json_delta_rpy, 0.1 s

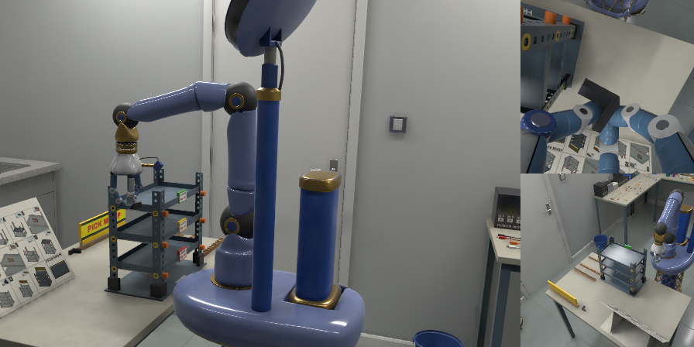R 385 60 327, 1 0 -100, 21 98 0, 2, tips 0 -14 146, 5 5 145, -4 5 145. Base. Camera -463 1384 738, 31 -93 -20, -94 -33 3

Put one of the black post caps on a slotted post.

{"arm": {"position": {"x": -2.6, "y": -6.5, "z": 13.0}, "rotation": {"roll": -0.2, "pitch": -0.2, "yaw": 2.7}, "grip": 0.25}}
